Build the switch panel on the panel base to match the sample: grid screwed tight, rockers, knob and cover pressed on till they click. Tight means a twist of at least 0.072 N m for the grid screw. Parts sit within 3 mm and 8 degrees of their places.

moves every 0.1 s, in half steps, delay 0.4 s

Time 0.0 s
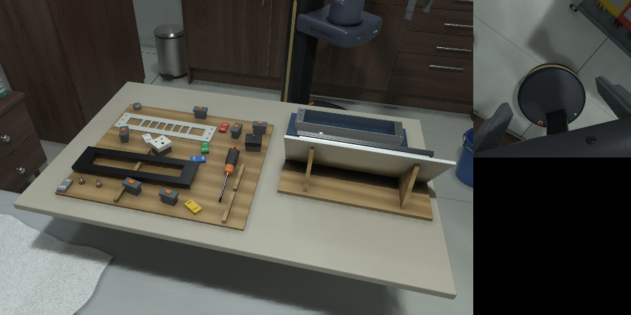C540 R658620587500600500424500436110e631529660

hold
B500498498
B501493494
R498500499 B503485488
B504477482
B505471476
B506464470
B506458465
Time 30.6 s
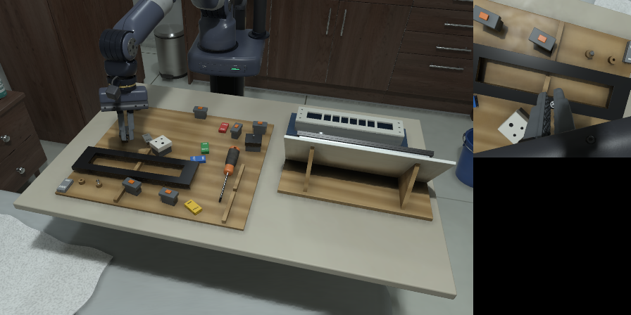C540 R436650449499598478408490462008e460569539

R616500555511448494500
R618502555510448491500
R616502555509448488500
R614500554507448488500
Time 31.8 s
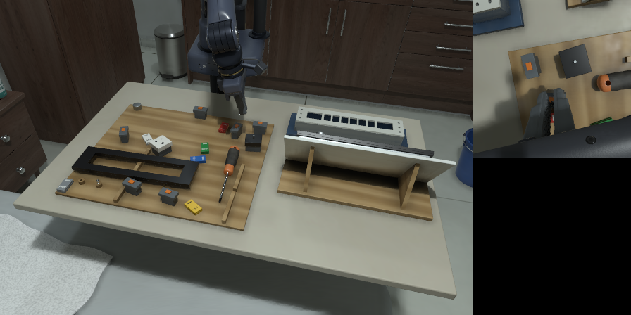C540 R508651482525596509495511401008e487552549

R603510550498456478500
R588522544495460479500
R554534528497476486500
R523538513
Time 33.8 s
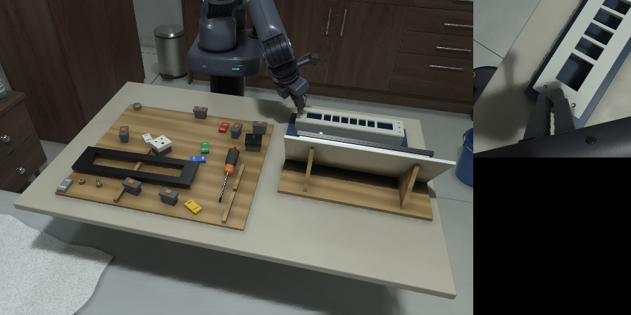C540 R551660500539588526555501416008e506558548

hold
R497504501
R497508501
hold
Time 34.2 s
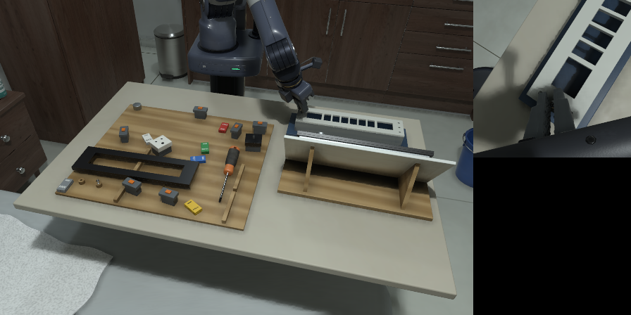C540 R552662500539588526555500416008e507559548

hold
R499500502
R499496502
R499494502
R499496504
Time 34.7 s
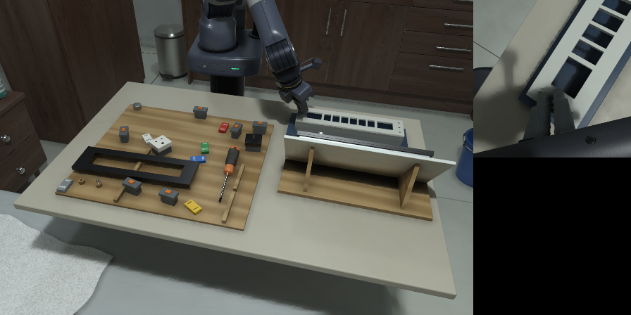C540 R552663500540588526555500416008e507559547

R499504504
R499508502
R499506502
hold
hold
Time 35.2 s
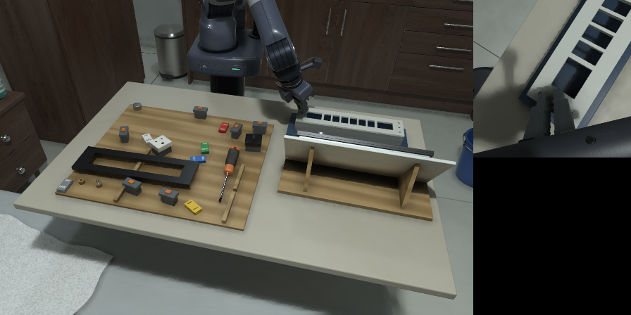C540 R552662500539588526555500416008e507559548

R499502502
R499504502500500500514
R499502502500500500511
hold
hold
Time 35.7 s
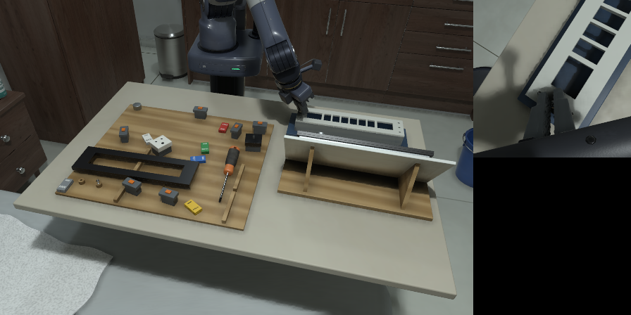C540 R552664501539588526555500416008e507559547

R500502500497498501500
R500502500487480501500
R498502499475460503500
R496504499463438507500
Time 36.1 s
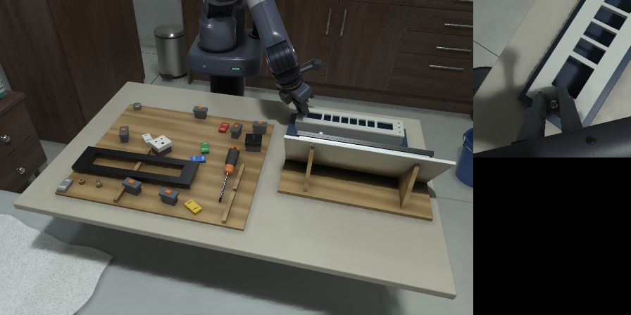C540 R552664501539588526555501416019e507559547

R494504498458422509500
R493504495460414514500
R494504493464412516500
R495502496469414518500
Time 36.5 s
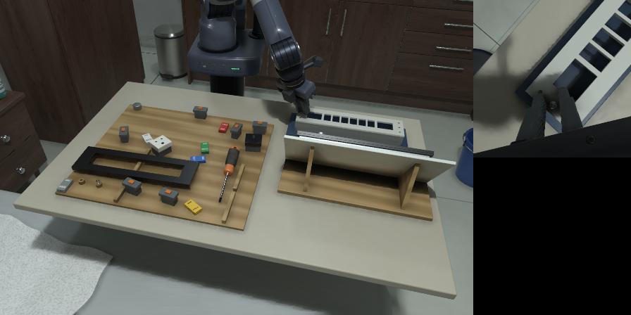C540 R552664501530593521576490435019e509557550

R495500496476424518500
R498500499483442515500
R497498501489462511500
hold
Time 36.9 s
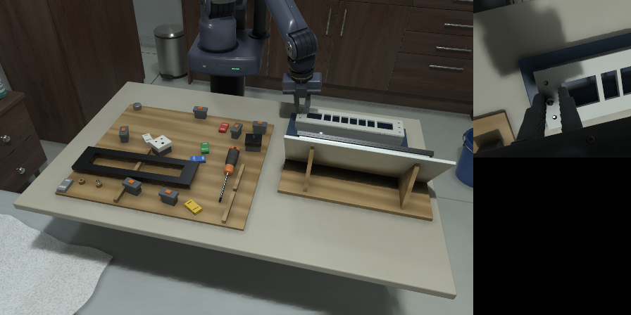C540 R551665500512599509599489488019e513555553

R497498501497494501500
hold
R499498502
hold
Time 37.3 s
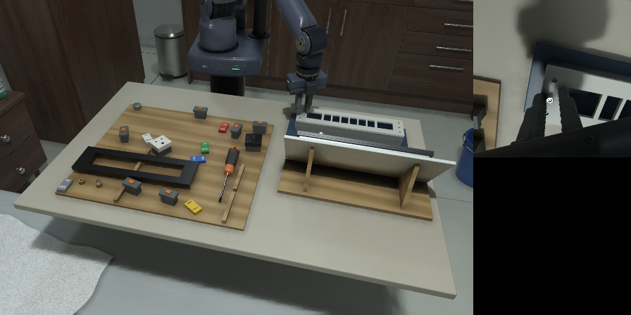C540 R551665500500600500596500527019e517554557

hold
R496498499500500500495
R494498498500500500481
hold
R499500502
hold
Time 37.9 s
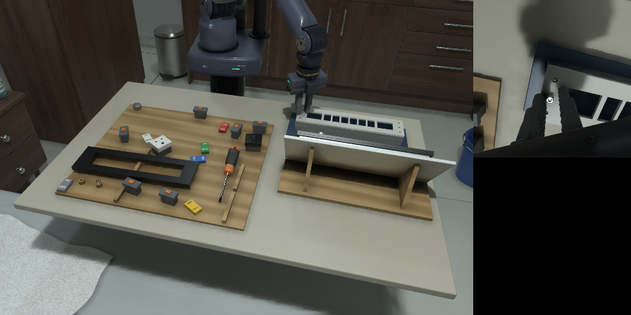C540 R551665500500600500596500528019e517554557

R499500502500508500500
R499500502500550500500
R499500502501596498500
R499500502501618498500
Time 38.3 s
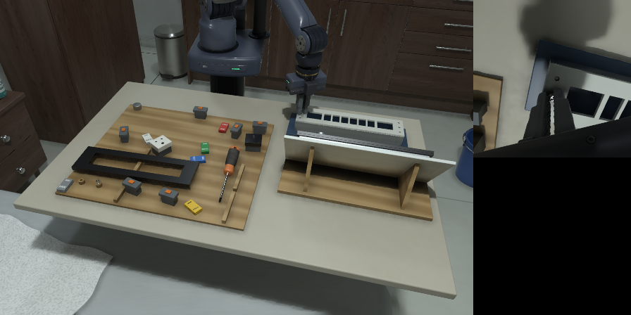C540 R550665499500600500596500528008e517554556

R499500502500622500500
R499500502500620500500
R499500502500620500500
R502500501500622500500
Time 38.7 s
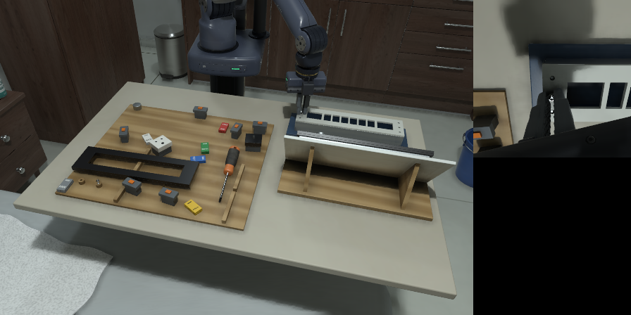C540 R550665499500600500600500493008e517554556

R502500501500620500500
R502500501498620499500
R502500501498622499500
R503500499498622499500
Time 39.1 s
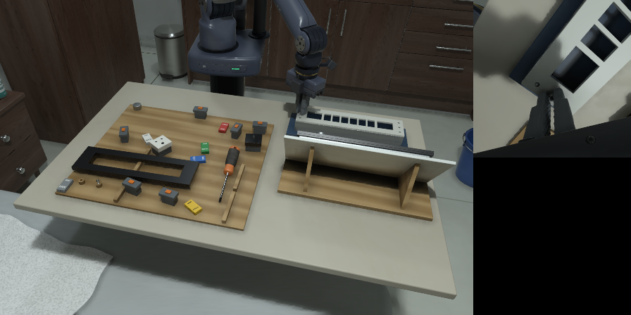C540 R550665499499600501547501412008e517555556

R501500498499620497500
R501500498499620497500
R501500498498622499500
R501500498498622499500
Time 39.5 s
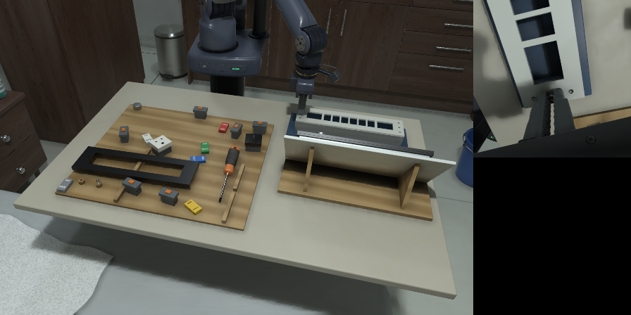C540 R550665499499600501471500404008e517555556

R501500498498620499500
R501500498498622499500
R499500497498624499500
R499500497498622499500
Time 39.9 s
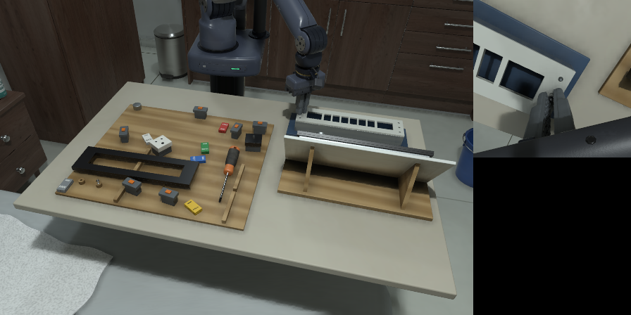C540 R550665500499600501407500462008e517555556

R499500497498620499500
R499500497500620500500
R498500499500622500500
R498500499497622501500
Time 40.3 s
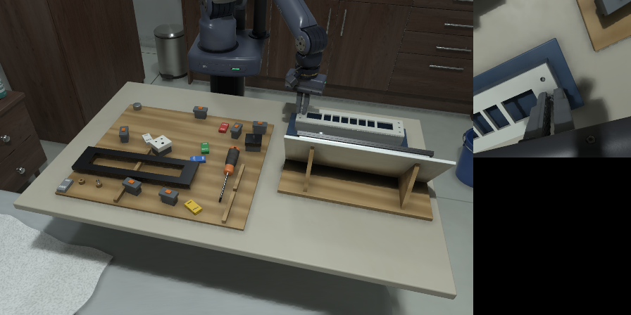C540 R550665500500600501413499549008e517555556

R498500499497622501500
R498500499500622500500
R498500499500612500500
R497500501498570499500
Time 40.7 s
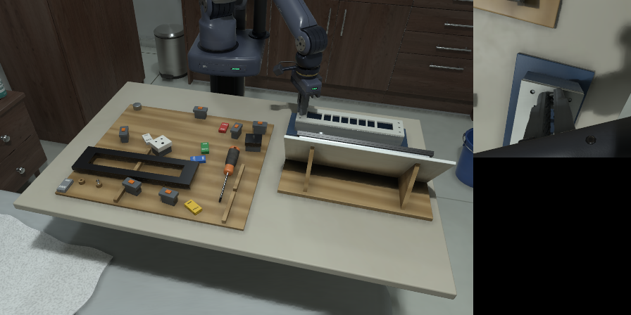C540 R550665499500600501494499600008e517555556

R497500501498524499500
R497500501500504500500
hold
hold
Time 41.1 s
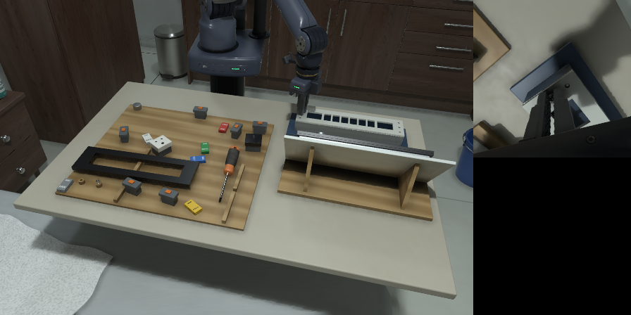C540 R550665499500600501566500576008e517555556

R497500501500500500514
R497500501500500500506
hold
hold
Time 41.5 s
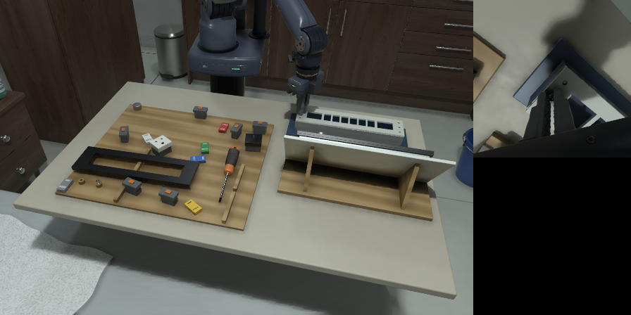C540 R550665499500600501573500568008e517555556

R499498502500492500500
R499498502500450500500
R499498502500406500500
R499498502500384500500
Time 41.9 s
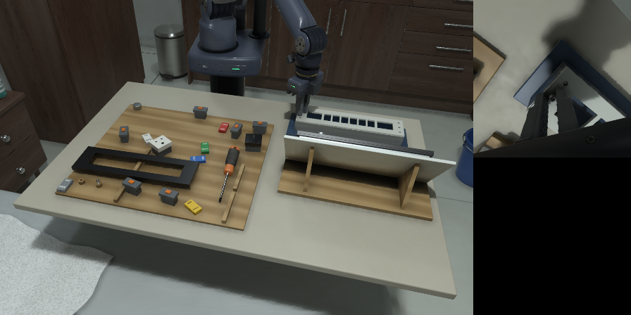C540 R550665499500600501573500568014e517555556

R499498502500378500500
R497498501500378500500
R497498501501380498500
R499498502501380498500
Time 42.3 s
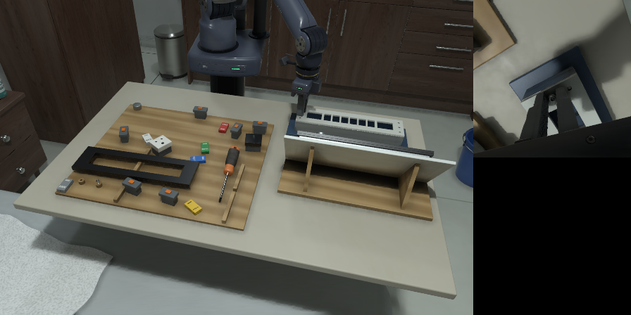C540 R550665499499600501535500594014e517555556

R499498502500380500500
R499498502500378500500
R497498501500378500500
R497498501500378500500
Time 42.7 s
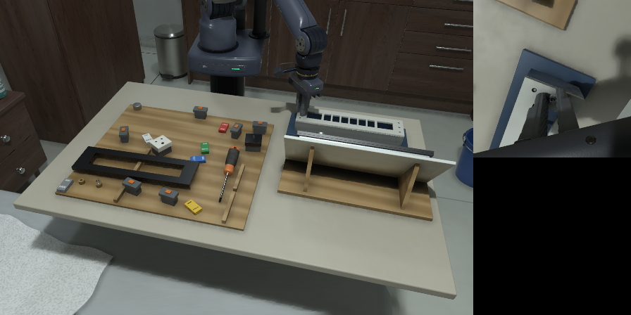C540 R550665499500600501448499586014e517555556

R499498502500380500500
R499498502500380500500
R497498501500380500500
R497498501500380500500
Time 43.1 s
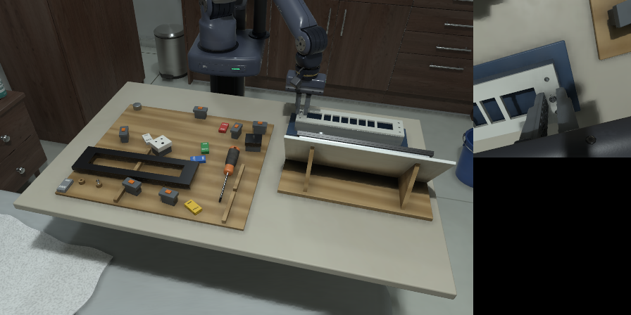C540 R550665499500600500401499512014e517555556

R499498502500380500500
R499498502500380500500
R499498502500380500500
R497498501500382500500
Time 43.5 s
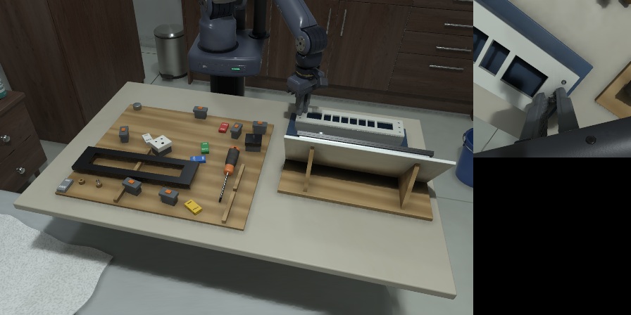C540 R550665499500600500429500430014e517554556

R497498501500378500500
R499498502500378500500
R499498502500380500500
R499500502500380500500
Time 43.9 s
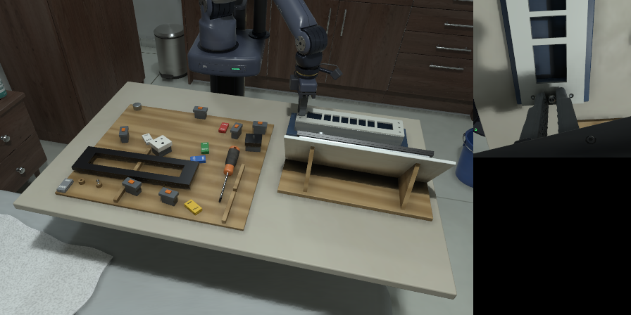C540 R550665499500600500510500401014e517554556

R497500501500380500500
R497498501500378500500
R497498501500386500500
R499498502500430500500
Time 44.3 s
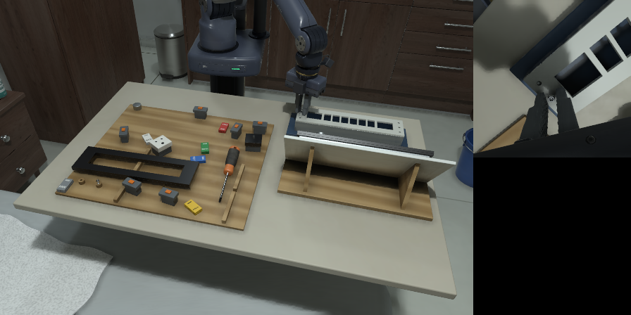C540 R550665499500600500584500446014e517554556

R499498502500474500500
hold
hold
R499498502501502498486
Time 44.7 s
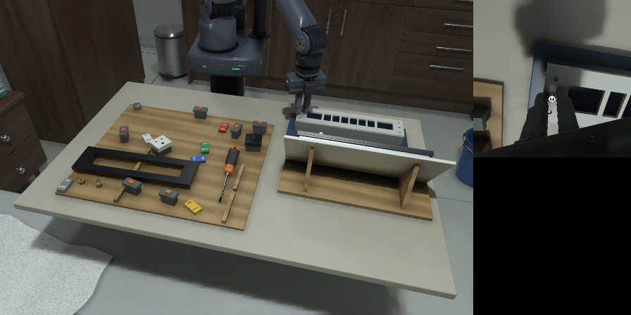C540 R550665499499600500596500529014e517555556

hold
R497498501500500500500
hold
hold
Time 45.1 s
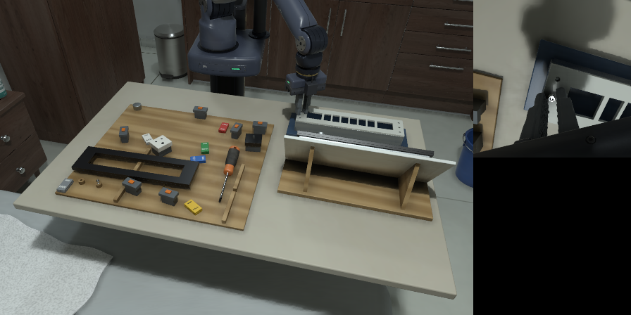C540 R550665499499600501595500531014e517555556

hold
R499498502498508499500
R499498502498550499500
R499498502500596500500
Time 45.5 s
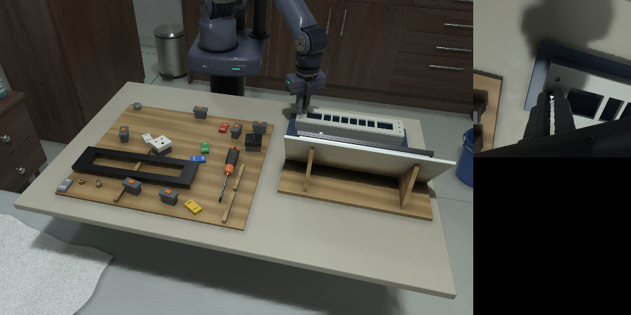C540 R550665499500600501595500531008e517555556

R499498502500616500500
R499498502500620500500
R500498500500620500500
R500498500500618500500
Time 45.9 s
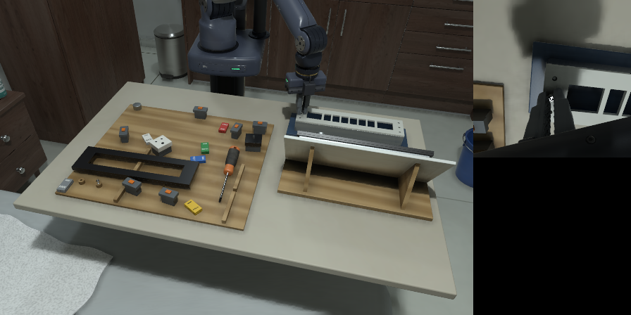C540 R550665499500600500600500506008e517554556

R500498500500620500500
R500498500500622500500
R500498500498620499500
R500498500498620499500
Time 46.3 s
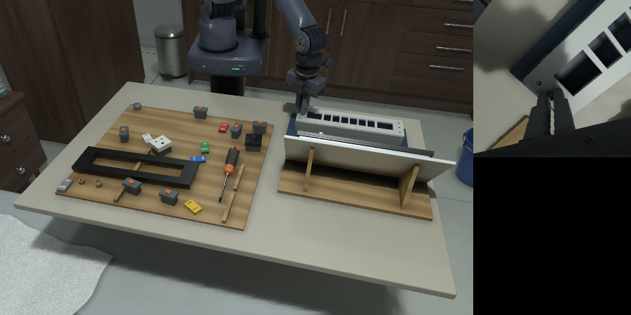C540 R550665499500600500567501426008e517554556

R500498500498620499500
R500498500498622499500
R501498498498622499500
R501498498498622499500
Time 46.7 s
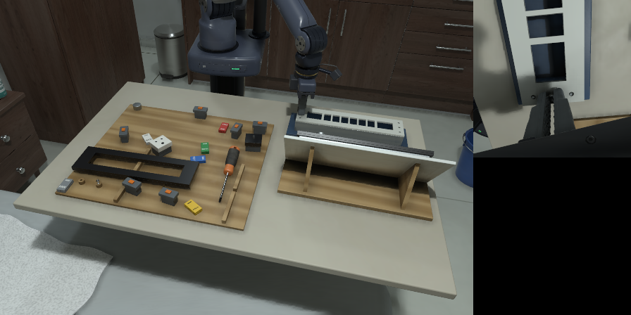C540 R550665499499600501473500404008e517554556

R501498498498620499500
R501498498498622499500
R501498498498620499500
R499498497498620499500
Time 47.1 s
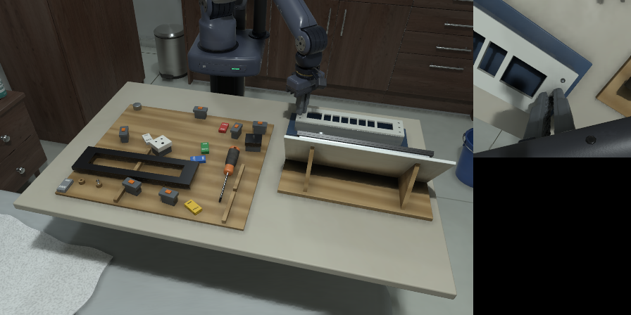C540 R550665499499600501413500451008e517555556

R499498497498622499500
R499498497498622499500
R498498499498620499500
R498498499498620499500
